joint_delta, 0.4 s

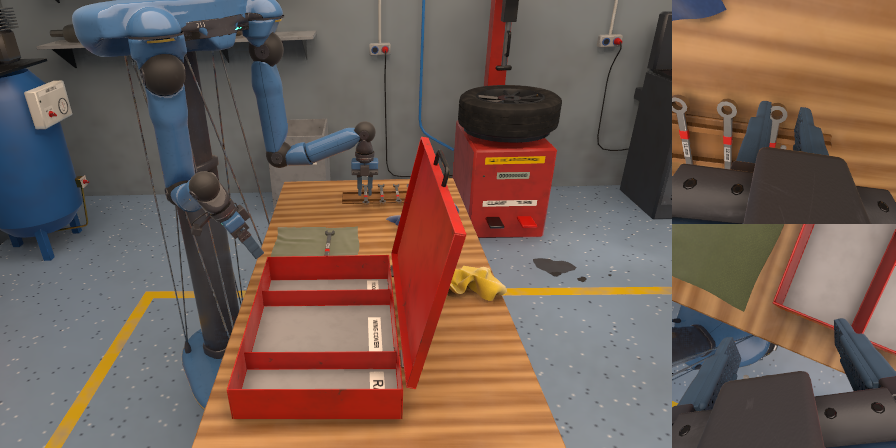R joints 28 -14 133 29 -115 -77, 343 -243 144, 21 39 -90, 88 -47 0, 94. L joints 26 -4 115 0 -112 -86, 367 353 79, -1 -1 -100, -87 -50 1, 26. Torso joints 772. Base. Camera 1235 -1149 834, -49 74 -45, 84 54 -4

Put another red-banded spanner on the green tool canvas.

L651513460497532352500 B500500500
